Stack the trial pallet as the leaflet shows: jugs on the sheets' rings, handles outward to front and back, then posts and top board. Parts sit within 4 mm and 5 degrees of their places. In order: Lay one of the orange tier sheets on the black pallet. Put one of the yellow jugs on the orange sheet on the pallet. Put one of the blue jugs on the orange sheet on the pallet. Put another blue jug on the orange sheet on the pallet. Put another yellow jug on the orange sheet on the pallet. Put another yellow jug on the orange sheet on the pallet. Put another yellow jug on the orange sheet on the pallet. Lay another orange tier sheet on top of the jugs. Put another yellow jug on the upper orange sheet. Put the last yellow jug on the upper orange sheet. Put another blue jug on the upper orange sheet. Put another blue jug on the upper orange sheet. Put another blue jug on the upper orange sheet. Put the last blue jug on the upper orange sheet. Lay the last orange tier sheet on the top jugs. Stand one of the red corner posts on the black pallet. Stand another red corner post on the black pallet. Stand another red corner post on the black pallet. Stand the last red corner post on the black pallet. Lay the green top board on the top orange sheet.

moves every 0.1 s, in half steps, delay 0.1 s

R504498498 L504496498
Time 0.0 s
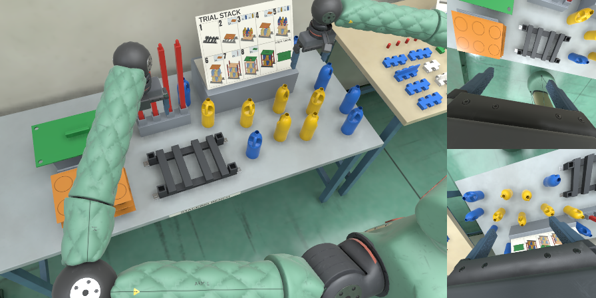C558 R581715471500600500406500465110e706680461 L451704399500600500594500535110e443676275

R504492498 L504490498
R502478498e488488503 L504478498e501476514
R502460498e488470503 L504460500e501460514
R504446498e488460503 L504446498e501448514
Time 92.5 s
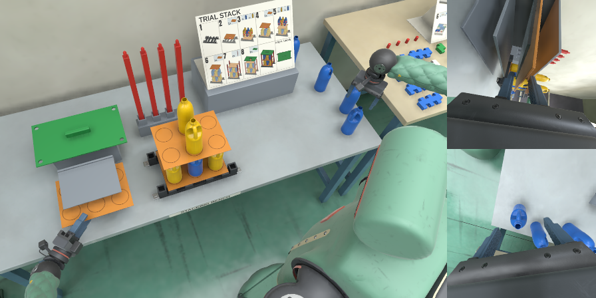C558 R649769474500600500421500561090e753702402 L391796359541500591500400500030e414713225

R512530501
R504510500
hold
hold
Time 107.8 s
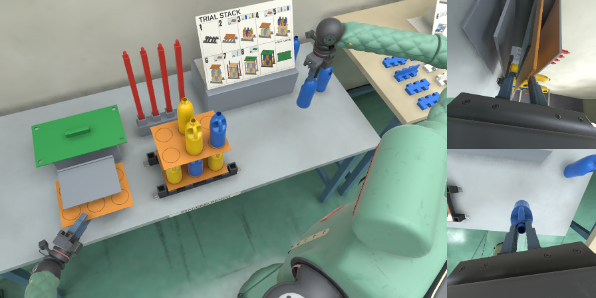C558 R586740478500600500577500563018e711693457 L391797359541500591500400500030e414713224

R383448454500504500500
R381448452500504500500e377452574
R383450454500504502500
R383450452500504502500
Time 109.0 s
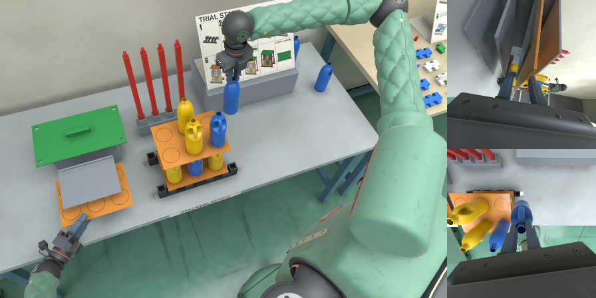C558 R512717448500600500583500556018e637668483 L391797359541500591500400500030e415713224

R411522462e390502497
R448532477
R481532491
R500520500
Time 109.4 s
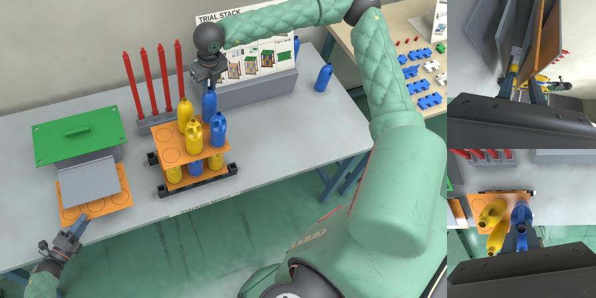C558 R495722441501600500584499555018e616667483 L390797359541500591500400500030e415713224

R504504500500500502500
hold
R502498500
hold
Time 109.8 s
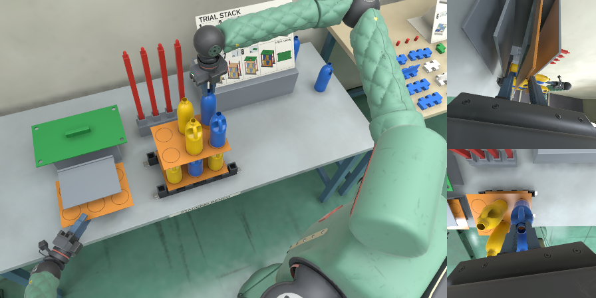C558 R495724441500600500584500555018e615668483 L391797359541500591500400500030e415713224

hold
R506498502
R508498503
hold
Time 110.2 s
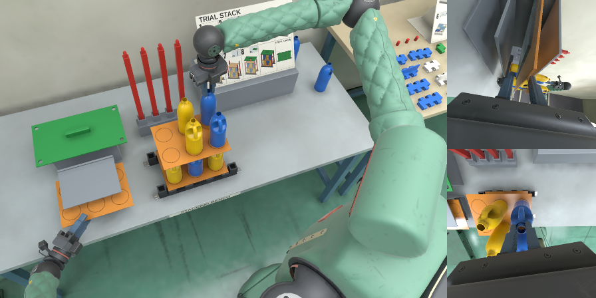C558 R495724441500600500584500555018e615668483 L391797359541500591500400500030e415713224

hold
hold
R502506498
R502512498500502500500
R502514498
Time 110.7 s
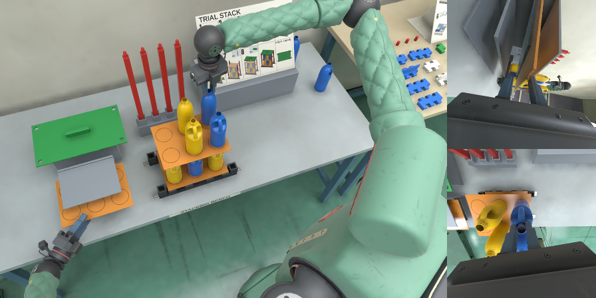C558 R495725442500600500584500555018e615669483 L391797359541500591500400500030e415713224

R502510500
R502506500
hold
hold
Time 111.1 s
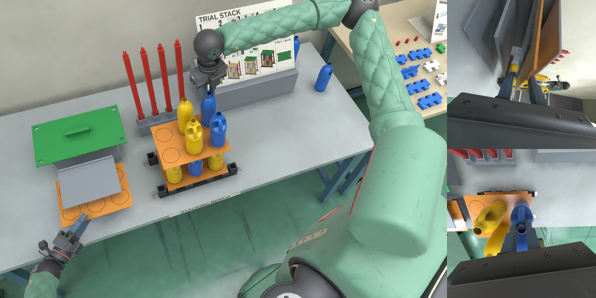C558 R495727442500600500584500554018e615670483 L391797359541500591500400500030e415713224

R502500500500500500540
R502500500500500500540
R504500500500500502540
R504498500500500502540
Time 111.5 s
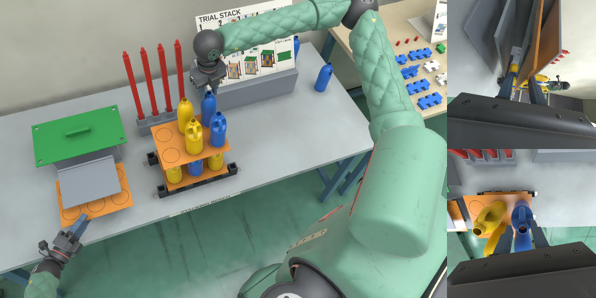C558 R495728441501600500584499554048e615670483 L391797359541500591500400500030e415713224

R504496500500500500532
hold
hold
hold
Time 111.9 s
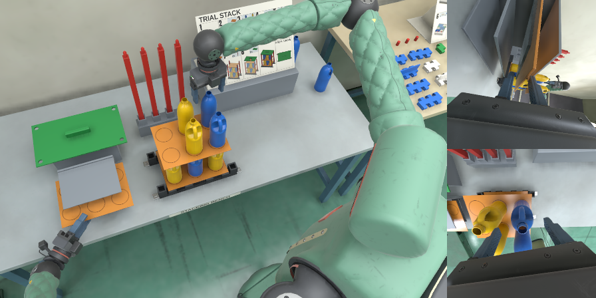C558 R495728441500600500584500554090e615670484 L391797359541500591500400500030e415713224

R502492500
R504478500
R508462501
R521452513500506500500
R540456525500516500500e534486500
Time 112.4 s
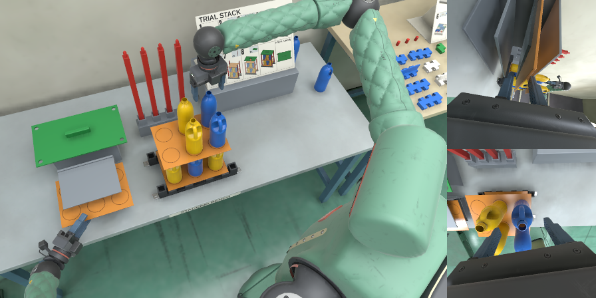C558 R495724442500600500584500554090e615669483 L391797359541500591500400500030e415713224

R569470547500528502500e568494501
R594486562498536500500e594510504
R605500571498540500500e602520501
R605510571500540500500e602526497
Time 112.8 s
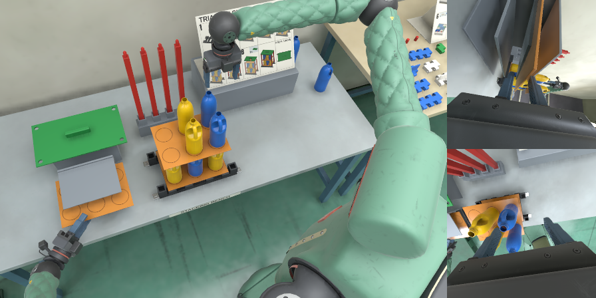C558 R508718451500600500593500538090e632667483 L391797359541500591500400500030e415713224

R605518571500542500500e602526491
R603522569500542498500
R603526569500542498500
R605528571500542500500
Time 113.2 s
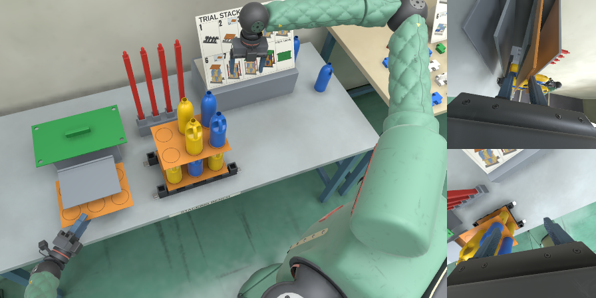C558 R532722468500600500600500504090e662674480 L391797358541500591500400500030e415713224

R605532569500542500500
R605536571502544500500e586530472
R601536567502542498500e580524471
R599536568500542498500
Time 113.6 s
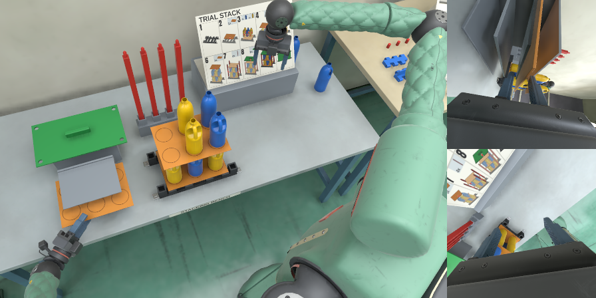C558 R554730483499600500596501472090e684682473 L391797359541500591500400500030e415713224

R599542566500542500500
R599542566500544500500
R599542566500544500500
R597544566502544500500
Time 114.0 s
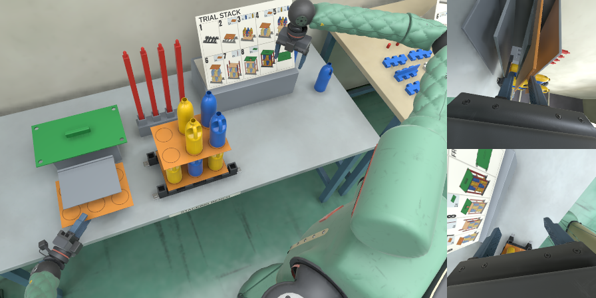C558 R573738496500600499585500447090e697688467 L391797359541500591500400500030e415713224

R597546566502544500500
R599546566500544498500
R599546566500546498500
R595544566502546500500
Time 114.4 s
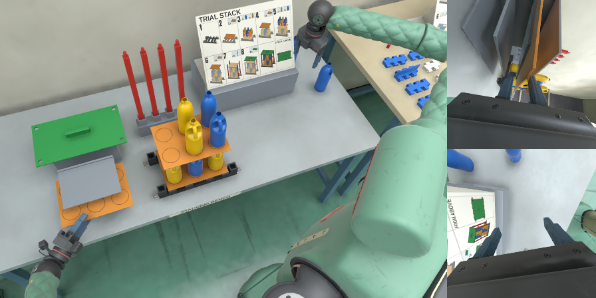C558 R596749512500600499560499420090e712694457 L391796359541500591500400500030e414713224

R593544566502544500500
R595548566500544500500
R592552564500546500500
R588558562502544500500
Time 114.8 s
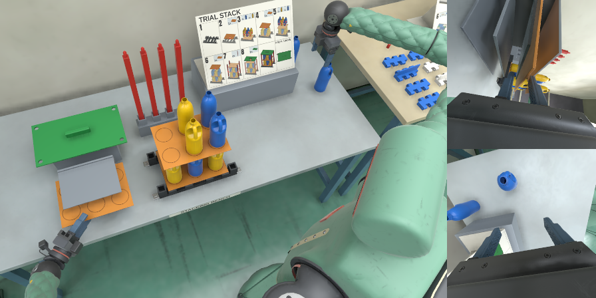C558 R613758525500600499534499406090e717696452 L391796359541500591500400500030e414713224

R572560551502536498500
R557560540502528498500
R534550522502516500500
R515534507502508500500
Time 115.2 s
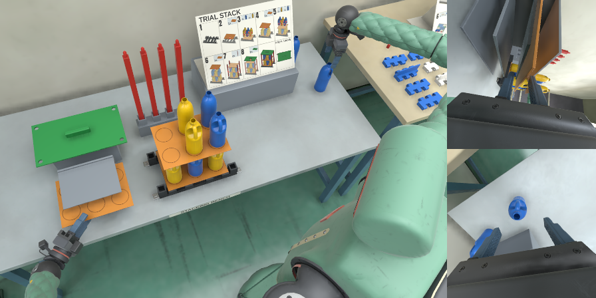C558 R629772536500600499507499400090e720697450 L391796359541500591500400500030e414713224

R502514500
R500502496500500500500
R500496496
hold
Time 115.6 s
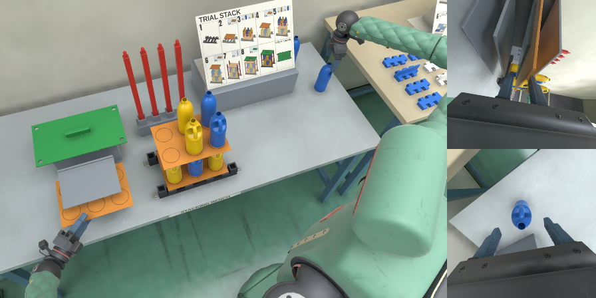C558 R631777538500600500504500400090e720697450 L391797359541500591500400500030e414713224

hold
hold
R498496496
R496494494
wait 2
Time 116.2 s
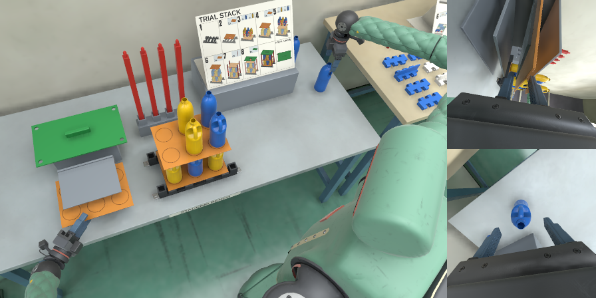C558 R630777537500600500504500400090e720697450 L391796359541500591500400500030e414713224

R500496496
hold
R500500498500500500460
R500516500500500500460
R500530500500500500460
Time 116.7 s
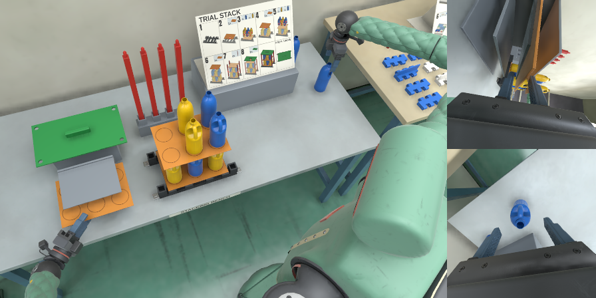C558 R630777537500600500504500400088e720697450 L391796359541500591500400500030e414713224

R500522500502500500460
R500506500502500500460
R500496498500500500460
R500494496500500500460
R500494496500500500460
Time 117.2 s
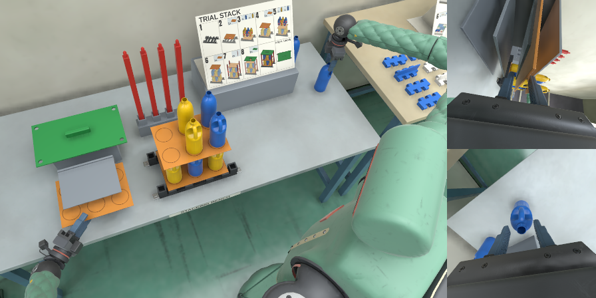C558 R630782538500600500504500400050e719697451 L391796359541500591500400500030e414713224

hold
R500496498500500500469
R500494498
R500478496
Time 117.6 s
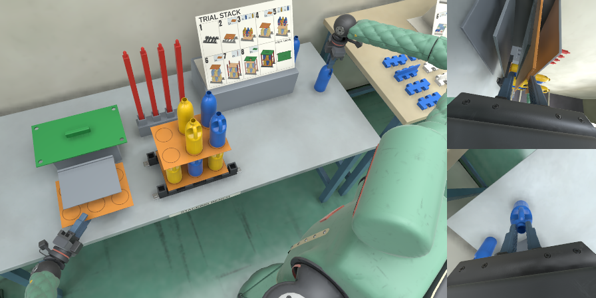C558 R630782538500600500504500400018e719697451 L391796359541500591500400500030e414713224

R497456492500498500500
R486428477500494500500
R471410458500488500500
R450408437500480500500
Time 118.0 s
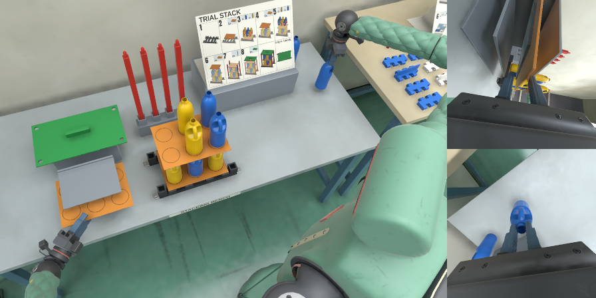C558 R628771535500600500507500400018e721696449 L391796359541500591500400500030e414713224

R433418424500474500500
R418428419500470500500
R410438420498468500500
R402446420498468500500
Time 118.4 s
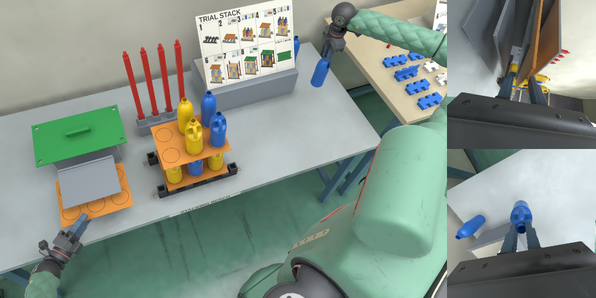C558 R613755519500600501526500404018e719695451 L391796359541500591500400500030e414713224

R401452424500468500500
R395454429500468500500
R389456431498468502500e426484559 Le497502510
R388460439498468500500e414478562
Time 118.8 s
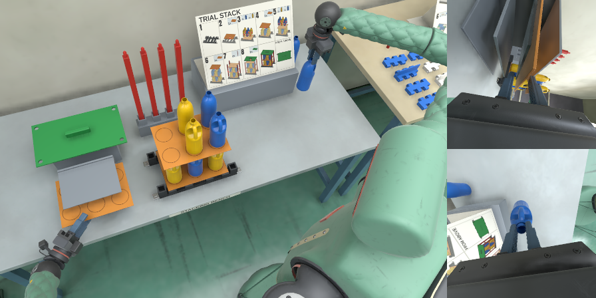C558 R594746506500600501546500411018e712694457 L391797359541500591500400500030e414713224

R380456440500466502500e402476565
R378462444500468500500e396476563
R380466450500468500500
R379466454500468500500
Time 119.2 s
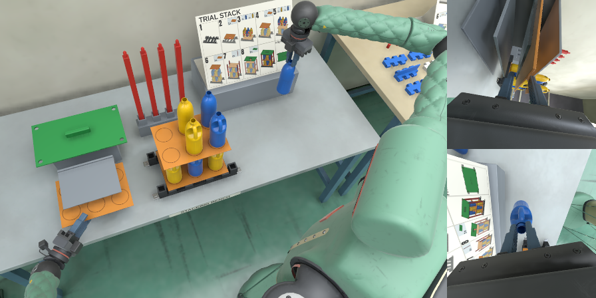C558 R570739494500600500565500424018e694690469 L391797359541500591500400500030e414713224

R379468456500470502500
R379468458500470502500
R377468458500468500500e364474541
R379470460500470500500e364472533
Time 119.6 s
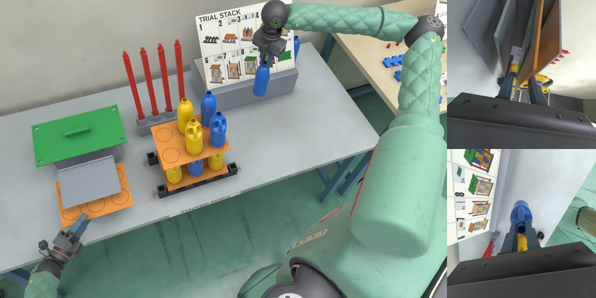C558 R543732484500600500581500441018e670685479 L391797359541500591500400500030e414713224

R377470460500468502500
R379472460500468502500
R379472460500468502500
R379474460500468502500
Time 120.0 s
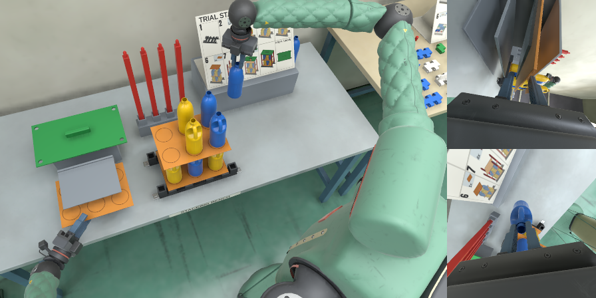C558 R517726476501600500592499462018e643680485 L391797359541500591500400500030e415713224

R379474460500466502500e362484499
R379474456500466502500e359482491
R383472454500466502500e365484485
R384476448500462500500
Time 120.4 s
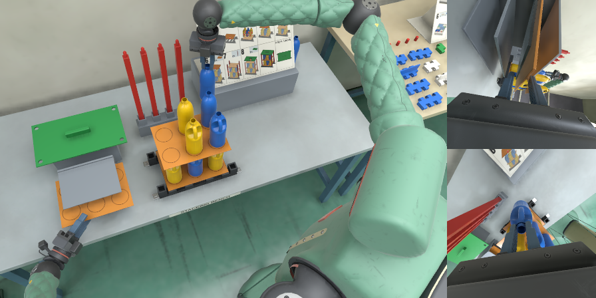C558 R490721467500600500599500485018e616676484 L391797359541500591500400500030e415713224

R388474443500460502500
R397480433500458502500
R404480418500454502500
R425486403500452502500
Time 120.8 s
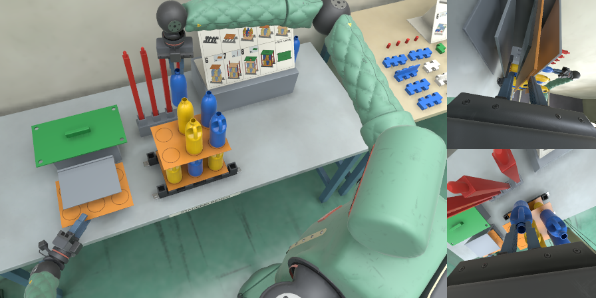C558 R466717455500600500599500514018e590673479 L391797359541500591500400500030e415713224

R449496393500452502500
R479516395500456502500e434508474
R502532412500466500500
R512536445500480500500
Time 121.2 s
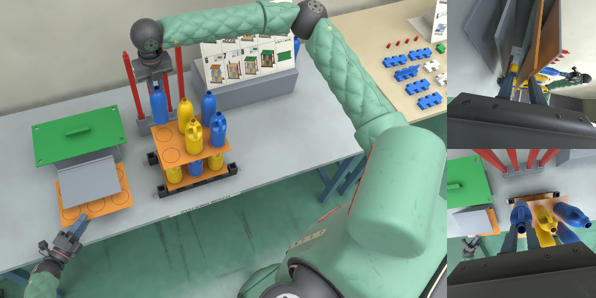C558 R453717433500600500588500547018e574673473 L391797359541500591500400500030e415713223

R511534477498490500500
R506520496
hold
hold
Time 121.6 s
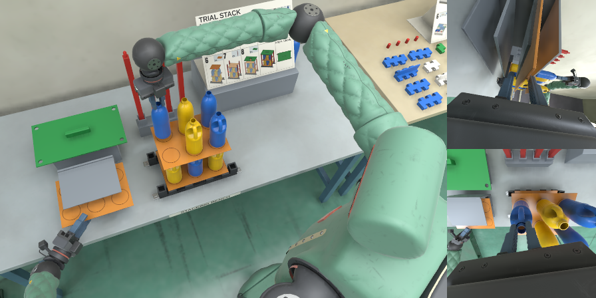C558 R455724426500600499583500556018e573676473 L391797359541500591500400500030e415713224

hold
hold
hold
R506498502
